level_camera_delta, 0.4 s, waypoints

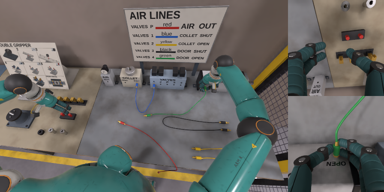R 300 677 454, 1 99 14, -100 -1 9, 6, tips 0 -11 144, 12 11 146, -12 12 146. L -457 576 302, 2 100 8, -96 0 29, 40, tips 0 29 145, 12 -28 147, -12 -28 146. Base. Camera 732, -7 85 53, 100 8 0

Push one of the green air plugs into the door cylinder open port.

R500499505501500500494t500523487i500481491m500481491 L500500501500500500499t500500500i500499500m500500500 B500500500
